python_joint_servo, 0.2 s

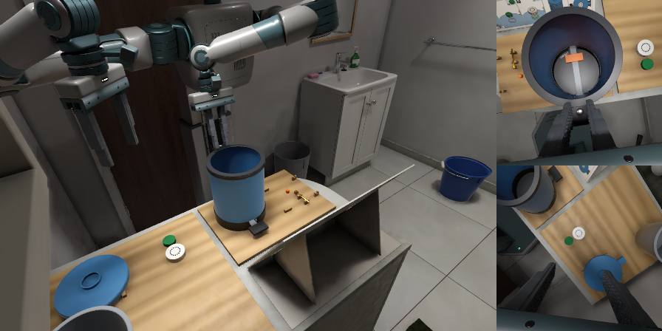R joints 80 89 -59 119 -79 108 -3, 398 -527 375, -1 0 -100, 58 -81 -1, 81. L joints 100 -19 -99 111 -96 81 -58, 334 -224 243, 20 -5 -98, -16 -99 1, 25. Torso joints 800. Base. Camera 968 -635 655, -64 53 -56, 66 75 -5
right.servo_j([1.389, 1.547, -1.025, 2.082, -1.387, 1.892, -0.061])
right.gripper.move(0.081)
left.servo_j([1.745, -0.339, -1.722, 1.932, -1.680, 1.413, -1.012])
left.gripper.move(0.025)
torso.move(0.800)
base.move(0.000, 0.000, 0.000)

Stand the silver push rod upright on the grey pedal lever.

right.servo_j([1.356, 1.475, -1.041, 1.863, -1.492, 1.882, -0.251])
right.gripper.move(0.100)
left.servo_j([1.777, -0.327, -1.679, 1.943, -1.644, 1.435, -1.018])
left.gripper.move(0.022)
